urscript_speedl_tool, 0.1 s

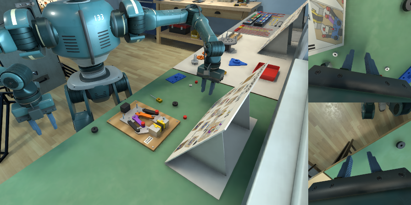R -394 445 439, 0 100 0, 84 0 54, 41. L 246 480 709, 0 100 0, -74 0 67, 30. Base. Camera 1352, -1 61 79, 100 2 0

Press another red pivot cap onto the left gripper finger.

speedl(in_tool([0.000, 0.000, 0.000, 0.00, 0.00, 0.00]), a=5) # right
rq_move(161) # right
speedl(in_tool([0.000, 0.000, 0.000, 0.00, 0.00, 0.00]), a=5) # left
rq_move(186) # left
set_base([-0.015, -0.010, 0.17])
